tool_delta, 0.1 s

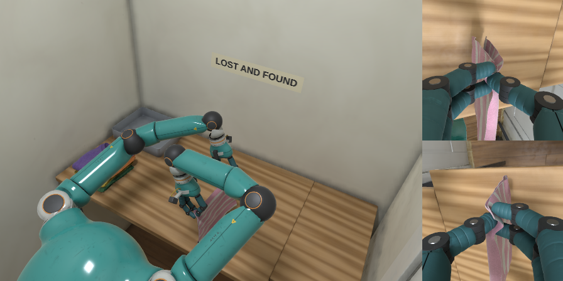R -14 889 709, 29 94 -17, -81 34 49, 0, tips 0 -4 142, 12 7 144, -12 6 144. L 99 890 897, 30 94 -17, 81 -34 -48, 0, tips 0 3 142, 12 -5 144, -12 -7 145. Base. Camera 1885, 2 63 78, 100 -4 0

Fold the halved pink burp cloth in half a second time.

R500511504501500500500t500521486i500482491m500482491 L502488505499500500500t500480487i500517491m500519491 B500500500
